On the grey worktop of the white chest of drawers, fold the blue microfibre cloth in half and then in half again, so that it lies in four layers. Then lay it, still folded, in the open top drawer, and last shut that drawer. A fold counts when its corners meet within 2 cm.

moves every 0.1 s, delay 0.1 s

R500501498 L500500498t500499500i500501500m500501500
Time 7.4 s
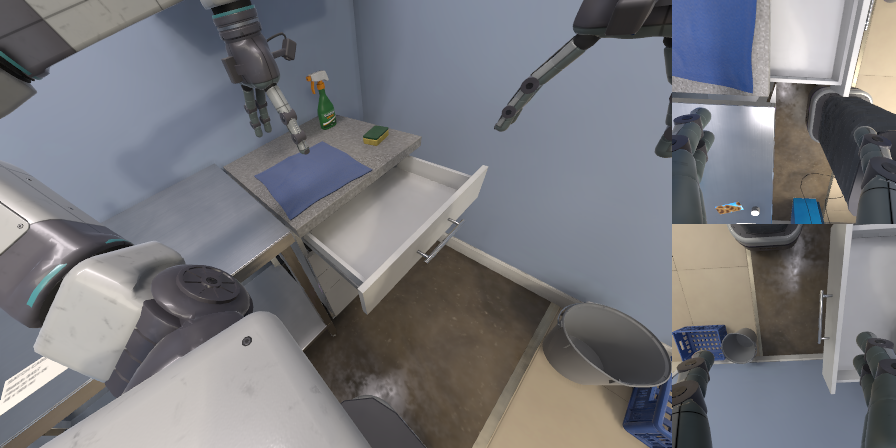C546 R566542316500600500433500574126t500425646i512574647m488574647e585502222 L466544353500600500567500426126t500575645i512426647m488426647e390504300

L499503503t500494500i500506500m500506500
L498508510t500488500i500512500m500512500
R500500498 L497514520500501500500t500489500i500511500m500511500
L495519528t500491500i500511500m500511500
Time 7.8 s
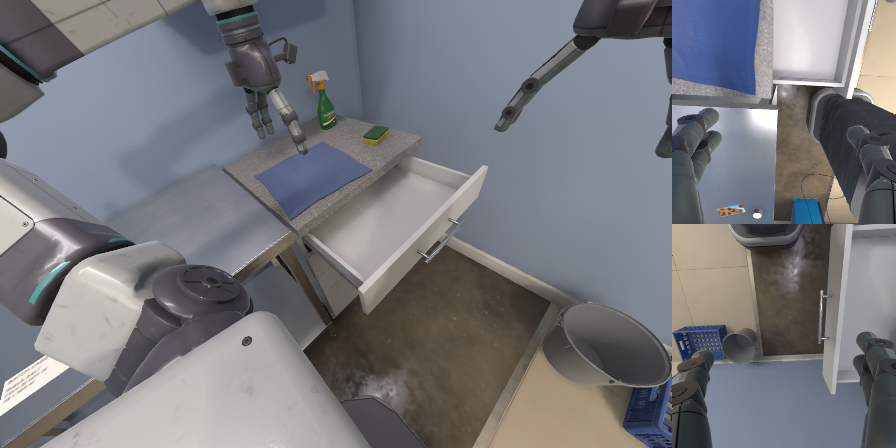C546 R566542316500600500433500574126t500425646i512574647m488574647e585502222 L465548358500600499567500425110t500564646i512437647m488437647e391506303

L494522532501501500500t500493500i500511500m500511500
L494523533501502500500t500494500i500511500m500511500
L494523534t500494500i500511500m500511500
L494522533501501501500t500494500i500504500m500504500
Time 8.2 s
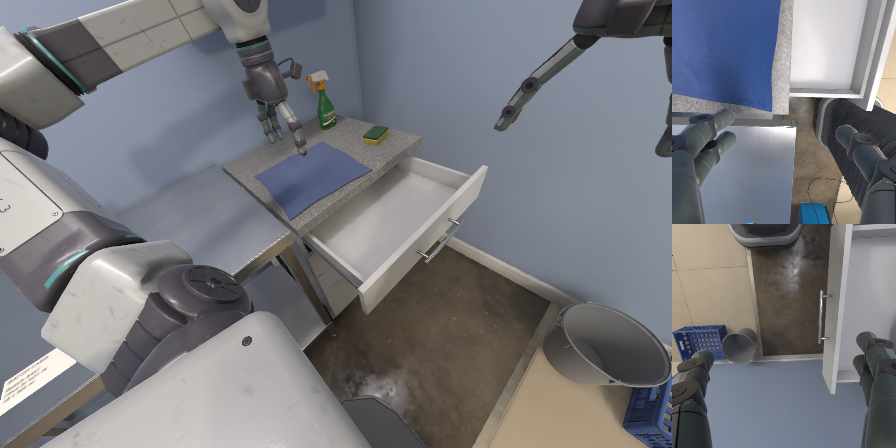C546 R566542316500600500433500574126t500425646i512574647m488574647e585502222 L462558373500600499565499424089t500556646i512450647m488450647e393510311

L495522533t500493500i500504500m500504500e508508519
L495523534501501500500t500499500i500501500m500501500e509509519
L494522534501502500500t500495500i500508500m500508500
L494523534t500500499i500501500m500501500
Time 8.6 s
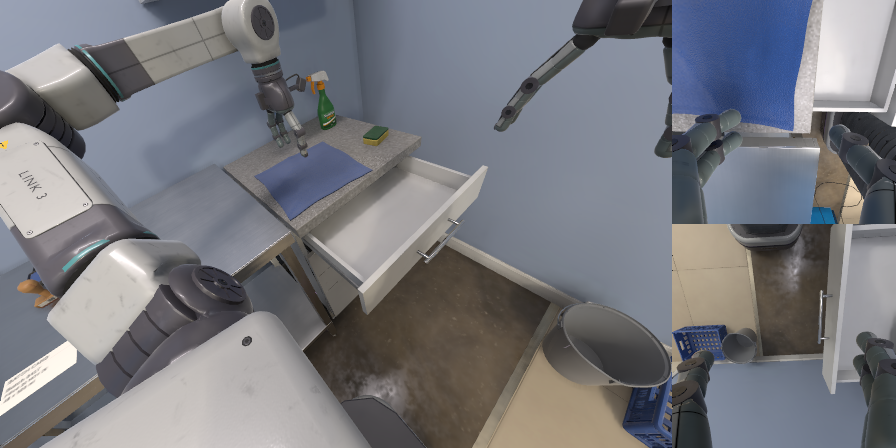C546 R566542316500600500433500574126t500425646i512574647m488574647e585502222 L460567389499600500564500423080t500551646i512454647m488454647e397513319

L494522534502501500500t500498500i500501500m500501500
R500501497 L494522533502501500500t500488499i500507499m500507499
L494522533501501500500t500497500i500499500m500499500
L495522532501501500500i500497500m500497500
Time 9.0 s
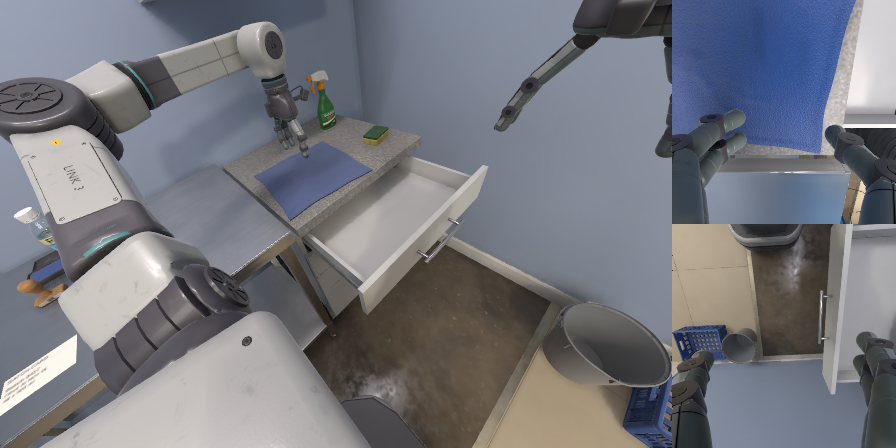C546 R566542316500600500433500574126t500425646i512574647m488574647e585502221 L457577404499600500562501422067t500543645i512459647m488459647e402519327

L494523533501502500500
L493523533
L494522533501501500500
L495522533
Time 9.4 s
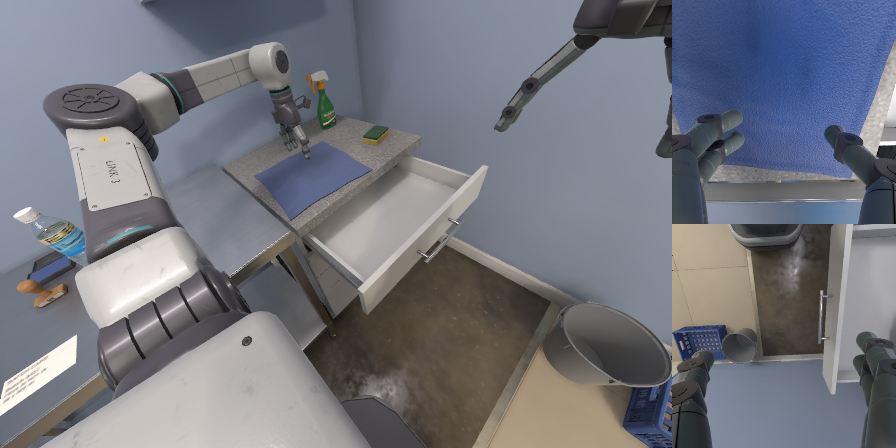C546 R566542316500600500433500574126t500425646i512574647m488574647e585502221 L454587420499600500561501420075t500547646i512454647m488454647e411524336

L495524529502501500500
L496527524
L497529516501501500500
L499530509501501500500
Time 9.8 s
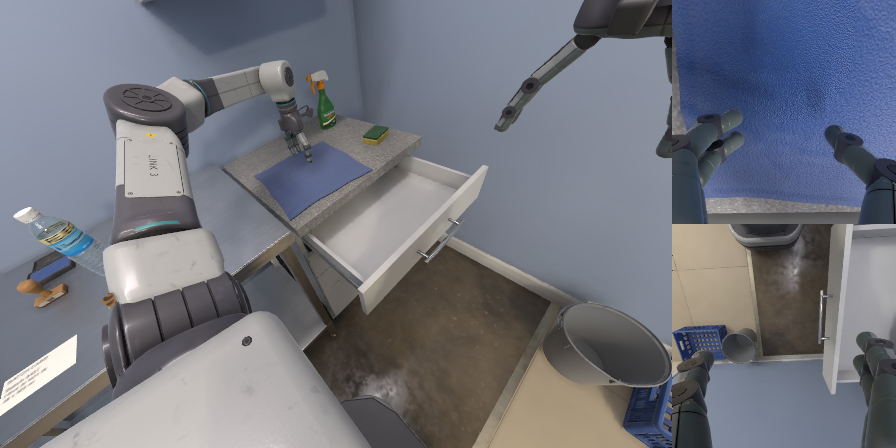C546 R566542316500600500433500574126t500425646i512574647m488574647e585502221 L452599431499600501560501420076t500547646i512454647m488454647e420528343

L500526503
L500520499
L500512497
hold
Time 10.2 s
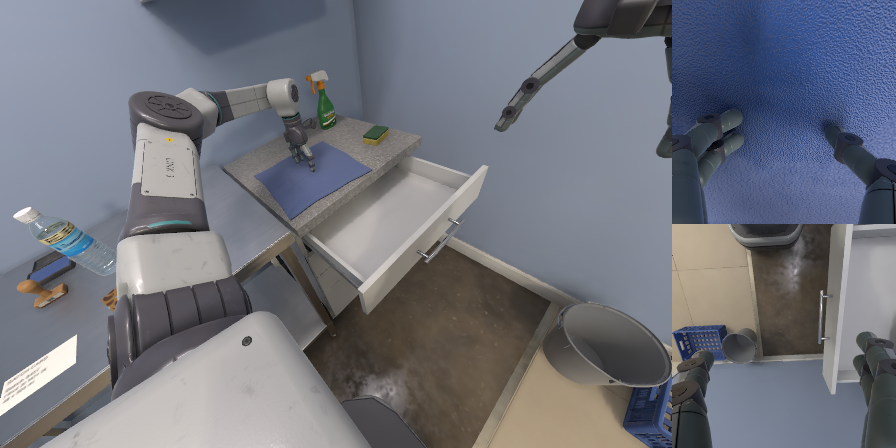C546 R566542316500600500433500574126t500425646i512574647m488574647e585502221 L452608433499600501559502419076t500547645i512454647m488454647e421531344

R500501499
hold
hold
L499505498t500501500
L499507498
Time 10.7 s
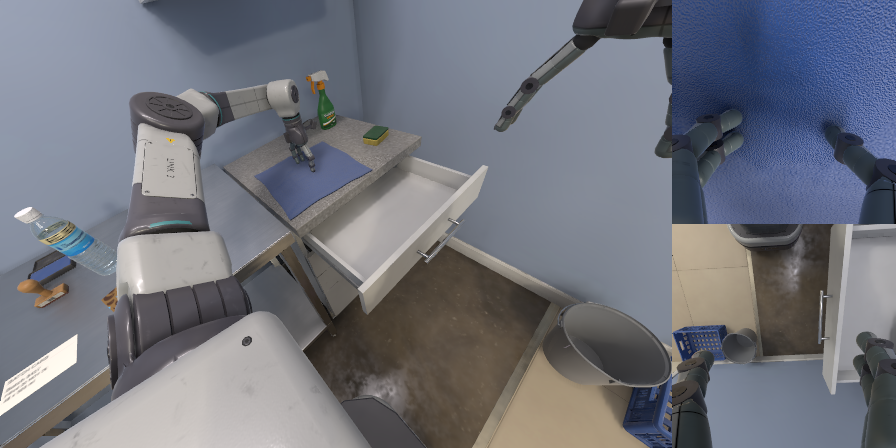C546 R566542316500600500433500574126t500425646i512574647m488574647e585502222 L452608433499600502559502419076t500547645i512454647m488454647e421531344

L500500498
hold
L500501497
hold
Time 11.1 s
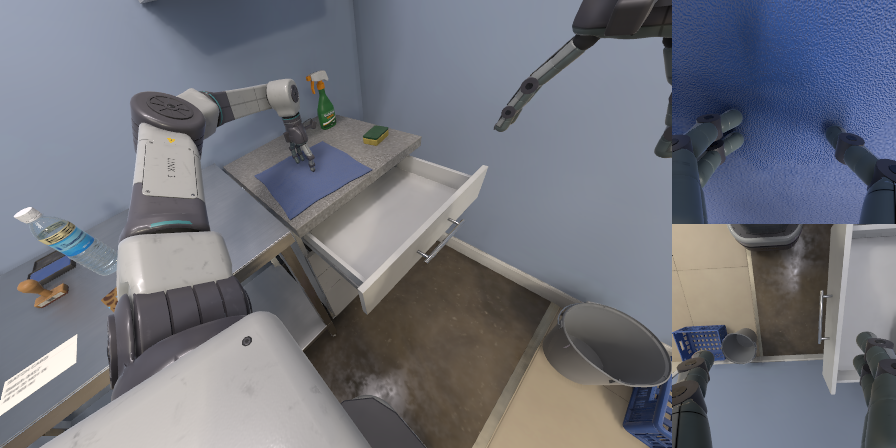C546 R566542316500600500433500574126t500425646i512574647m488574647e585502221 L452608433499600501559502419076t500548645i512454647m488454647e421531344

hold
hold
R500501498
L498501499500499500500
L497501503500497500500
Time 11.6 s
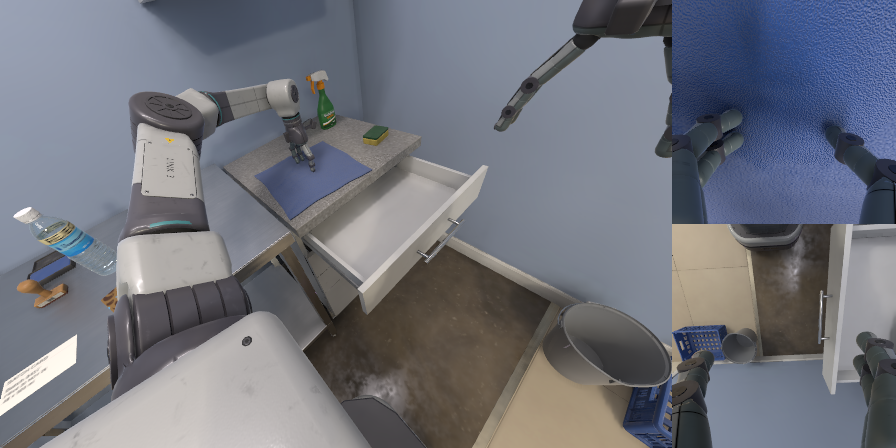C546 R566542316500600500433500574126t500425646i512574647m488574647e585502221 L452608434499600502560502420076t500548645i512454647m488454647e421531344

L496501508500495500500t500500501
L494501511500494501500
L495501509500495501500m500499500
L496501506501496500500t500499500i500499500
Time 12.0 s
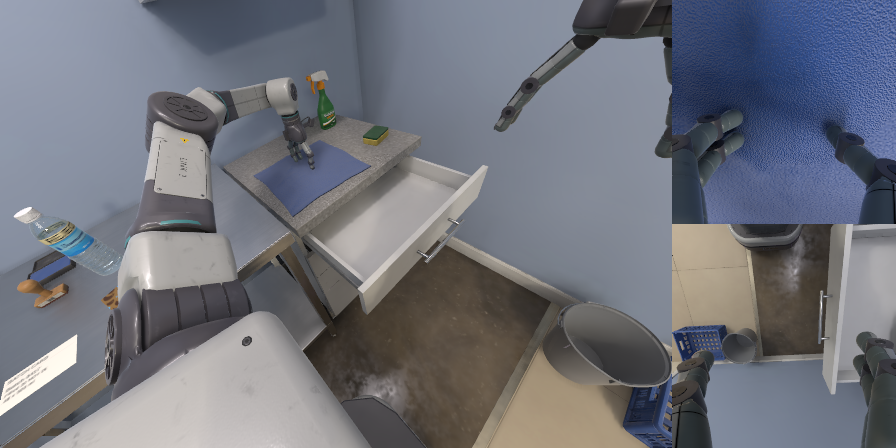C546 R566542316500600500433500574126t500425646i512574647m488574647e585502221 L450608438499600501566501424077t500548646i512455647m488455647e427533347

L497501502501498500500
Lt500498500
Li500498500
Lt500498500
L500499497t500497500i500502500m500502500
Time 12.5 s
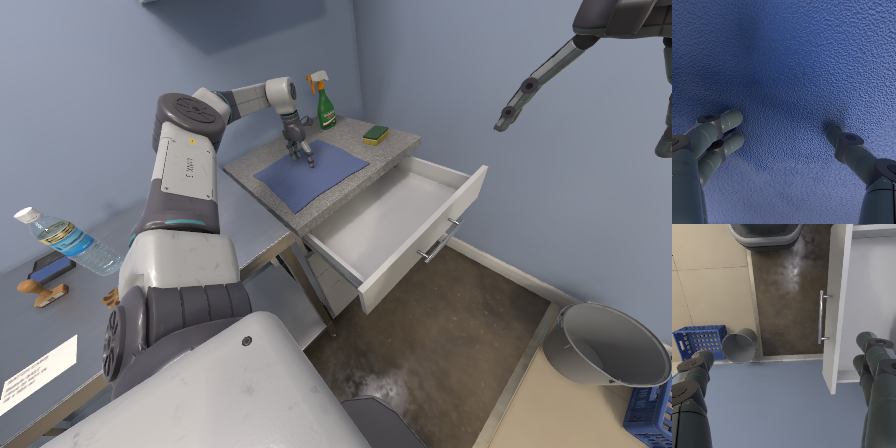C546 R566542316500600500433500574126t500425646i512574647m488574647e585502221 L450608440499600501567502425076t500548646i512454647m488454647e428534347

L500493497t500492500i500508500m500508500
L498486497t500489500i500512500m500512500
L489481494t500489500i500512500m500512500
L477480490t500489500i500512500m500512500
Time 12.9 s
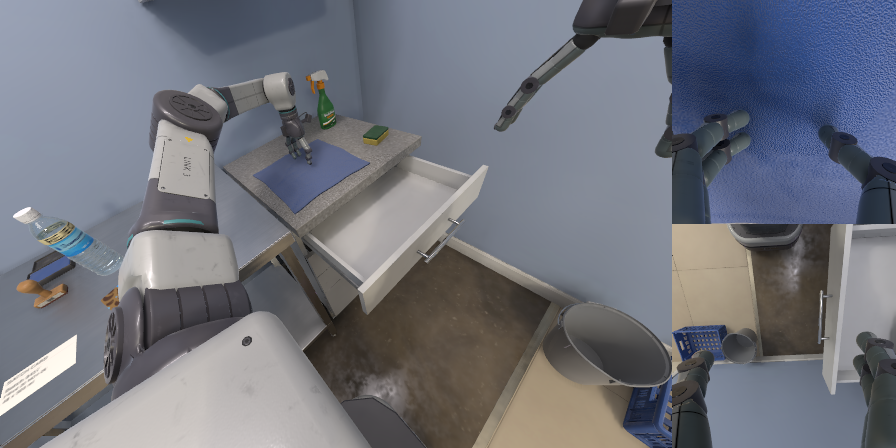C546 R566542316500600500433500574126t500425646i512574647m488574647e585502221 L447603439499600502567502426056t500537646i512464647m488465647e426532346

L468486487500501501500t500488500i500512500m500512500
L463494485t500488500i500512500m500511500
L463499485500501501500t500490497i500508498m500508498
L462499485501502501500t500498500i500501500m500501500
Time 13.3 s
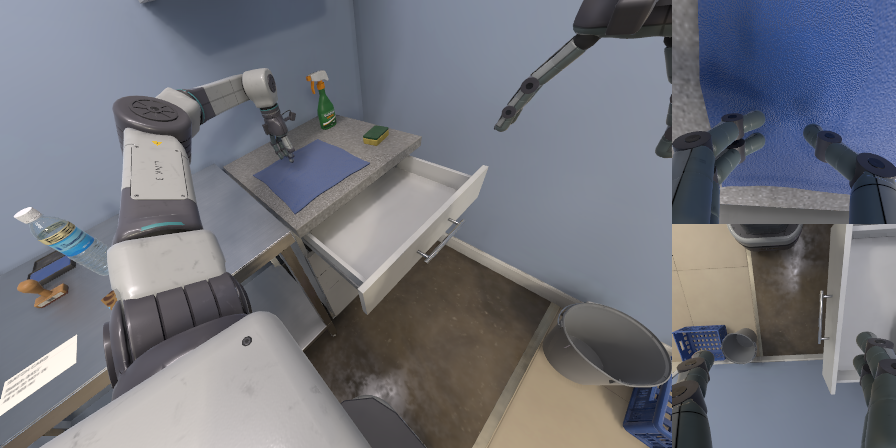C546 R566542316500600500433500574126t500425646i512574647m488574647e585502221 L432599435498600502566503425029t500524645i512478646m488477646e413532340

L462498484t500496499i500503499m500502499
L462499484500501500500t500489497i500509498m500509498e479506488
L463500484500501501500t500499500i500500501m500500501e483500488
L465500485500501501500t500494498i500504499m500505499
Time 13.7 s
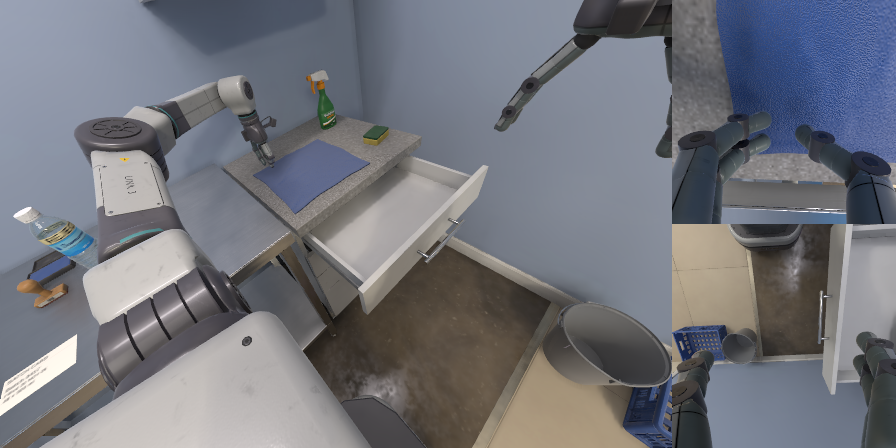C546 R566542316500600500433500574126t500425646i512574647m488574647e585502221 L416599429498600503564504423017t500516643i512483645m488482645e402533334

L474505488500501501500t500506502i500496501m500497501
L487509492
L496507495i500497501m500497501
hold
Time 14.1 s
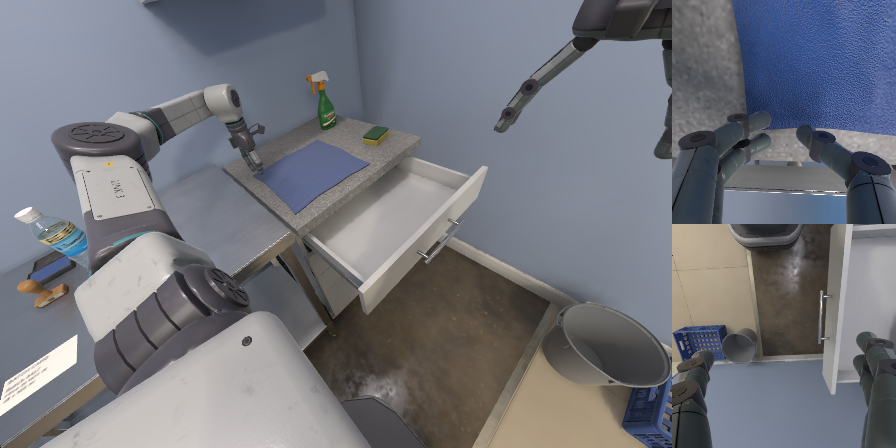C546 R566543316500600500433500574126t500425646i512574647m488574647e585502221 L409602427497600503563504423025t500521645i512479646m488480646e399533331

hold
L500500497
hold
hold
L501500496
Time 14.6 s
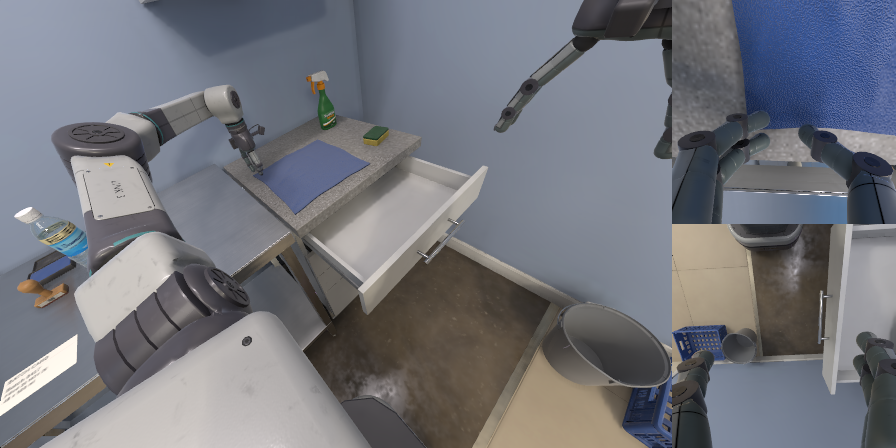C546 R566543316500600500433500574126t500425646i512574647m488574647e585502221 L409602427497600503563504423026t500522645i512479646m488480646e399533331

L501500495
hold
hold
hold
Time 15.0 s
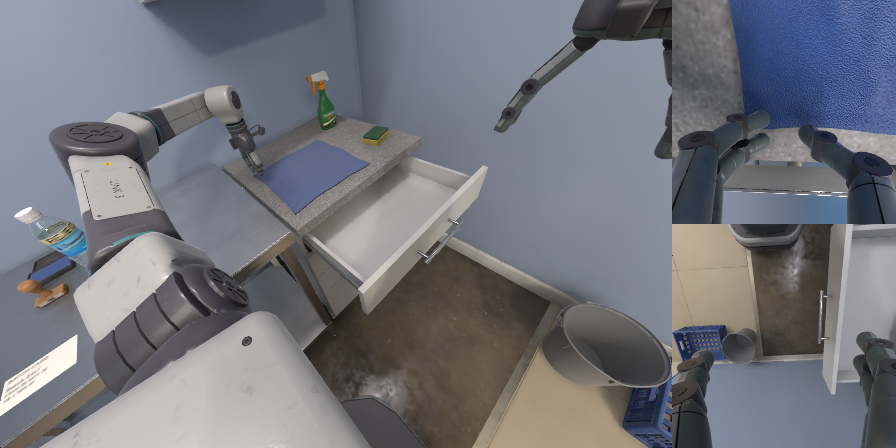C546 R566543316500600500433500574126t500425646i512574647m488574647e585502221 L409602426497600503563504423026t500522645i512479646m488480646e398533331

L499502500
L497504504
L496507508500501499500
L495510510
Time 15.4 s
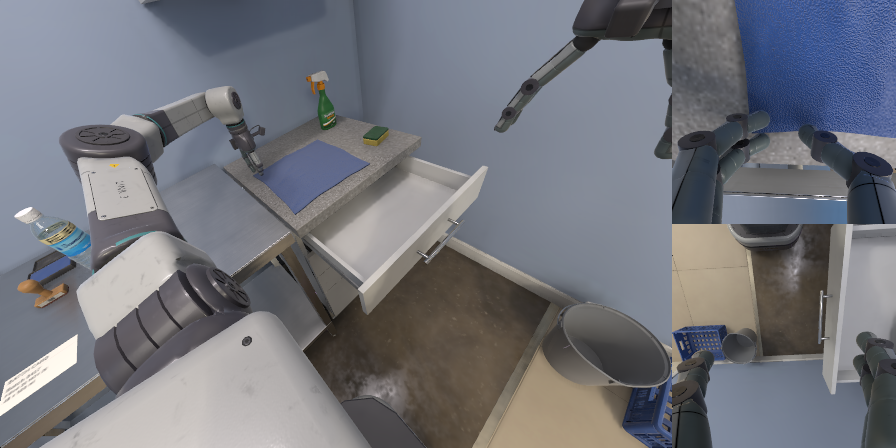C546 R566543316500600500433500574126t500425646i512574647m488574647e585502221 L408603430497600503563504422026t500522645i512479646m488479646e400537333

L496512505
L498510499
L499504496
L500501495
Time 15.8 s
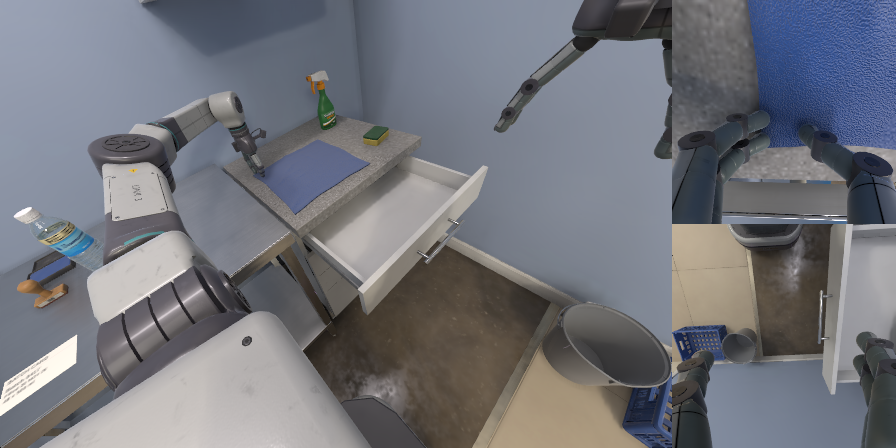C546 R566543316500600500433500574126t500425646i512574647m488574647e585502221 L407608432498600503563504422026t500522645i512479646m488479646e402541336

hold
hold
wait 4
L500500494
Lt500500501
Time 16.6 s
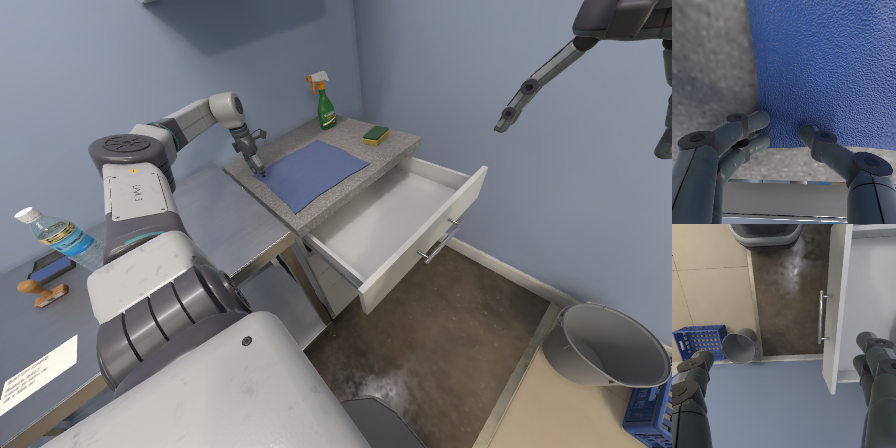C546 R566543316500600500433500574126t500425646i512574647m488574647e585502221 L407608432498600503563504422026t500522645i512479646m488479646e402541335

hold
L500500495
Lt500495500i500505500m500504500
L501502494t500494499
L502503493t500494499m500505500
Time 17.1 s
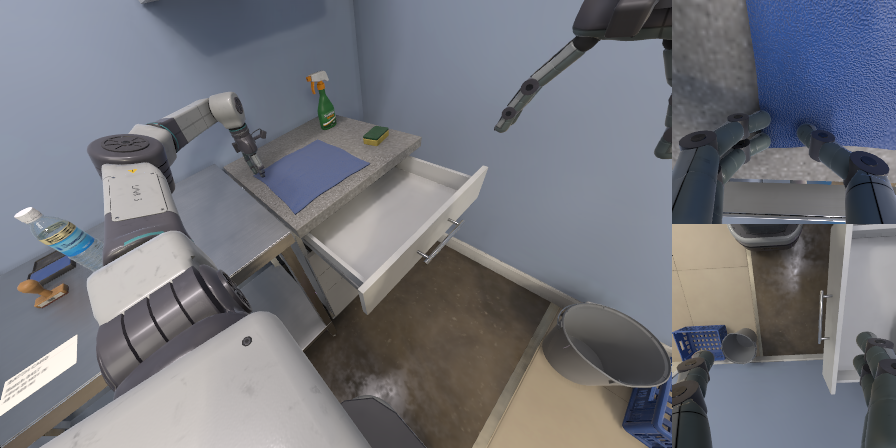C546 R566543316500600500433500574126t500425646i512574647m488574647e585502221 L407608432498600503563504422019t500518646i512482646m488482646e402541335

L502503493t500495500i500505500m500505500
L501503494t500496500i500505500
L501503494t500496500m500505500
L501504493t500496500i500505500m500505500
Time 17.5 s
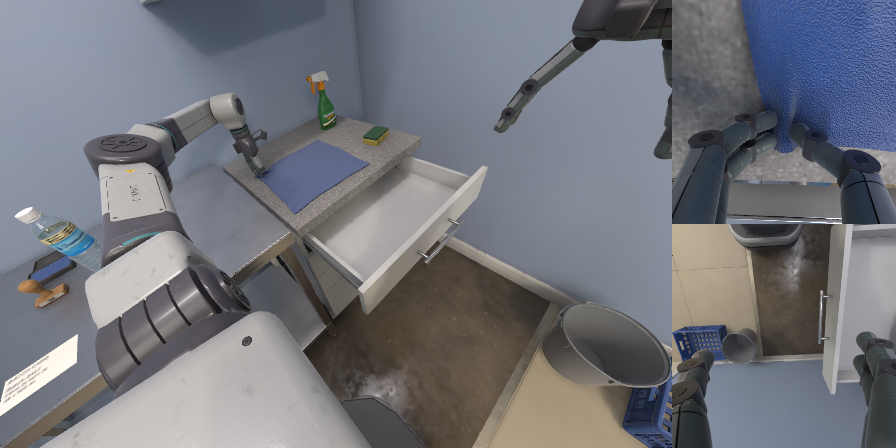C546 R566543316500600500433500574126t500425646i512574647m488574647e585502222 L408608431498600503563504422009t500513645i512487646m488487646e401540335

L501503493t500496500i500505500
L501503493t500496501i500505500m500505500
L502504494t500496501i500506500m500506500
L502504494t500495500i500506499
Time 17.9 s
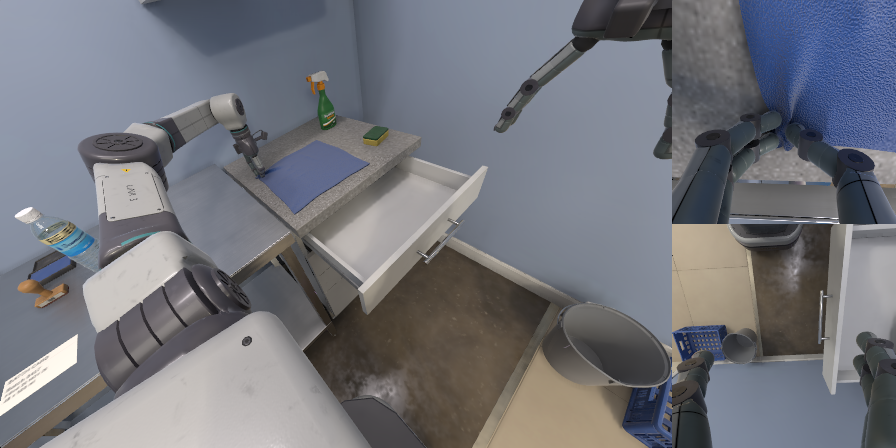C546 R566543316500600500433500574126t500425646i512574647m488574647e585502222 L408608430498600503563504422002t500509646i512490647m488489647e400539334

Lt500494499i500506499m500501499
Lt500499499i500507499
Lt500494497i500506497m500507497
Lt500484492i500513493m500515494
L500500496500500500500t500475485i500520489m500522490
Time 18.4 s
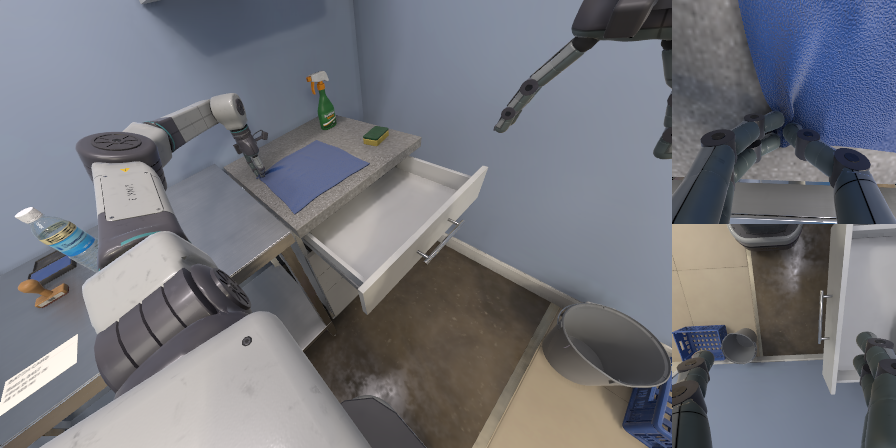C546 R566543316500600500433500574126t500425646i512574647m488574647e585502222 L409608430498600503563504422000t500507646i512492647m488491647e400539334

L502496493501500501500t500473483i500522488m500523489
L506491490502499501500
L510481486503499502500i500521489
L512473482504499503500
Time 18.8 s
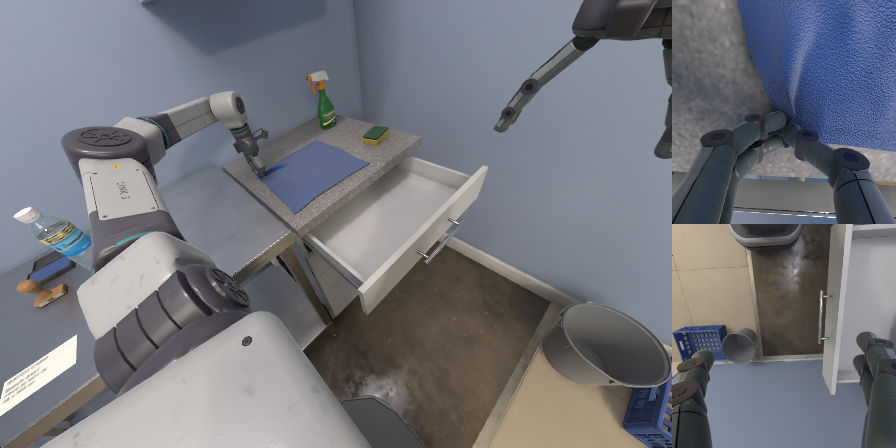C546 R566543316500600500433500574126t500425646i512574647m488574647e585502221 L411604427496600506564507423000t500507645i512493646m488492646e398532330

L514471481505499504500
L516472481506499505500
L518474480506500505500
L520475479506500505500
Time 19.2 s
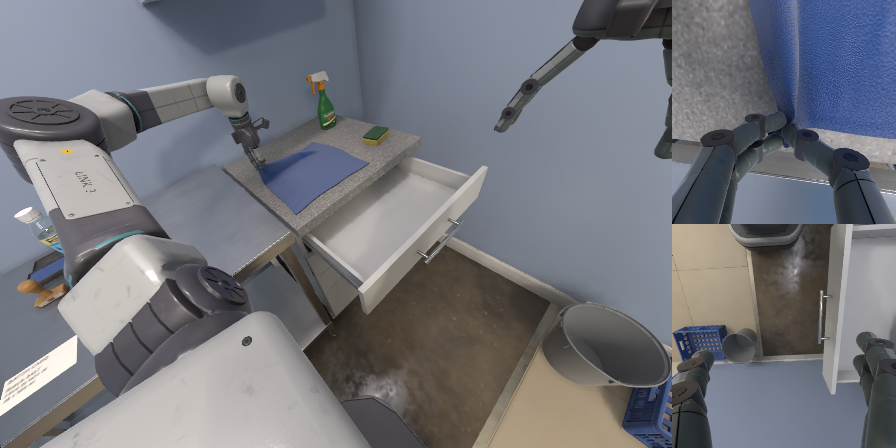C546 R566543316500600500433500574126t500425646i512574647m488574647e585502221 L418592420488598514563519425000t500506645i512493646m488492646e396518321

L521474478507500506500t500474484
L521476478508500507500
L523477478509500507500
L526480478509500507500
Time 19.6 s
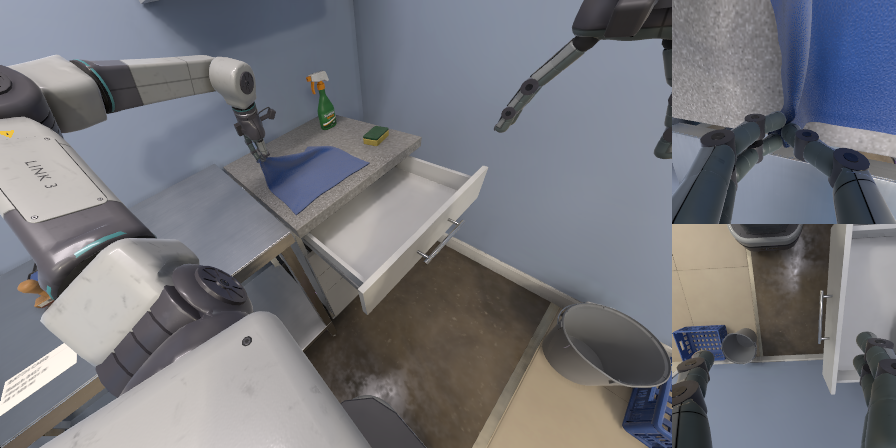C546 R566543316500600500433500574126t500425646i512574647m488574647e585502222 L427581411478594527561534428000t500506645i512493647m488492647e398506313

L527488477508500507500
L529496475508500507500e508488495
L529505475508500507500e504496500
L527511475508500507500e506498504
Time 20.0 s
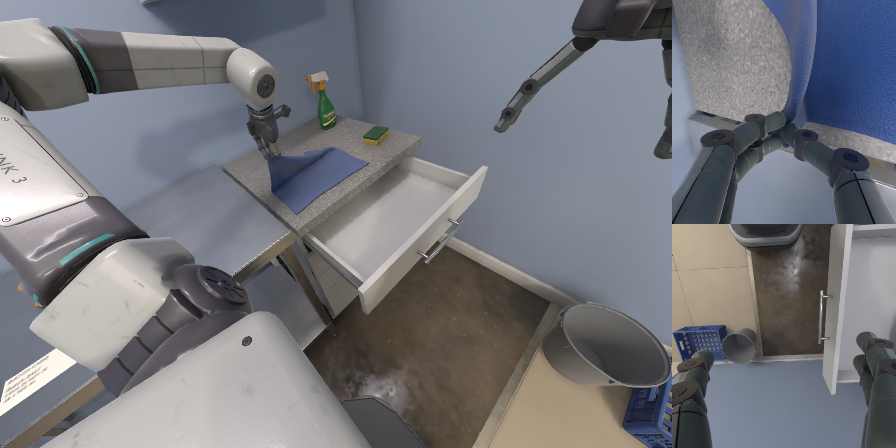C546 R566543316500600500433500574126t500425646i512574647m488574647e585502222 L439578401468587538556550434000t500506645i512493647m488491647e401499309

L523517475507500506500e503504509
L520521476507500506500e502507512
L515523478506500505500
L511525478504500504500
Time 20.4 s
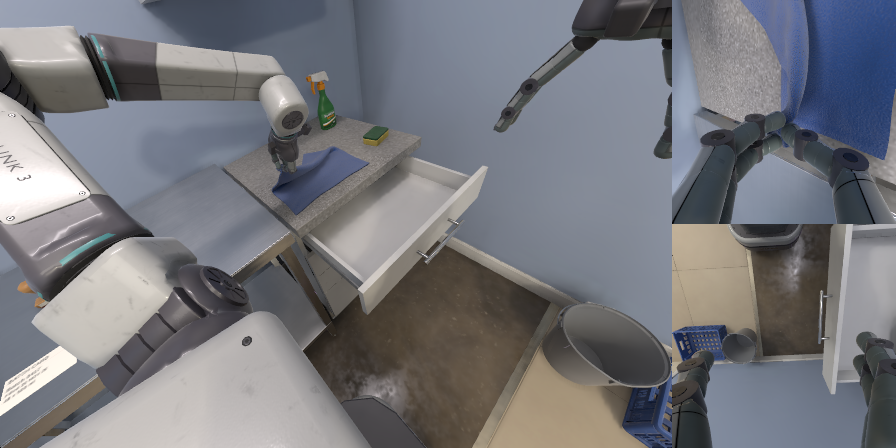C546 R566543316500600500433500574126t500425646i512574647m488574647e585502222 L448587392461579547551561439000t500506645i512493647m488491647e404499312

L507525480503500502500
L502524483502500501500
L499520488
L498514491
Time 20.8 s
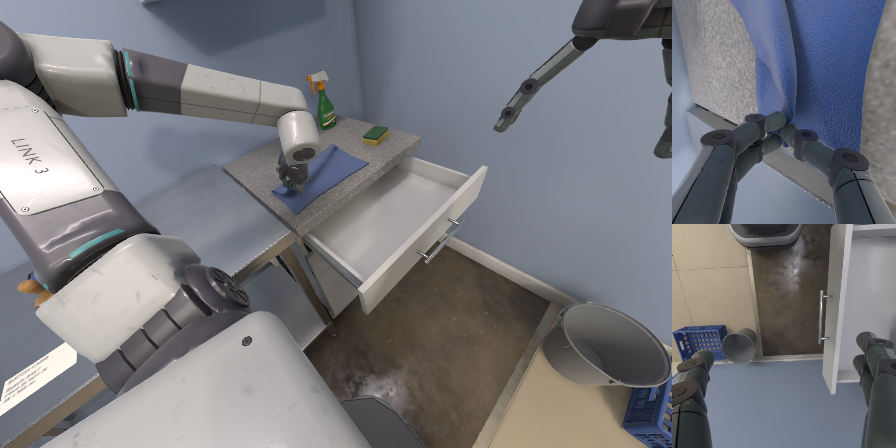C546 R566543316500600500433500574126t500425646i512574647m488574647e585502222 L449596385459577549549564441000t500506645i512493647m488491647e406500316

L498507495
hold
hold
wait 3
L500500500
